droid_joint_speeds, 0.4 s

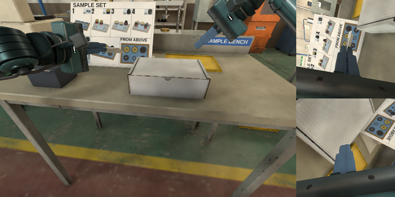R joints 98 25 -58 59 -80 89 -119, 608 -100 150, 24 61 -76, 29 70 65, 0. L joints 90 71 -68 129 -132 48 -31, 516 201 153, 91 -36 -20, -21 0 -98, 0. Torso joints 141. Base. Head 7 36. Camera 116 11 265, 81 10 -58, 12 -99 0

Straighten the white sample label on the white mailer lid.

[-0.04, -0.02, 0.00, -0.02, 0.02, -0.01, -0.08, 1.00, 0.05, -0.40, -0.05, -0.03, -0.22, 0.35, 0.23, 1.00, 0.009, 0.000, 0.000, 0.000, 0.00, 0.00]
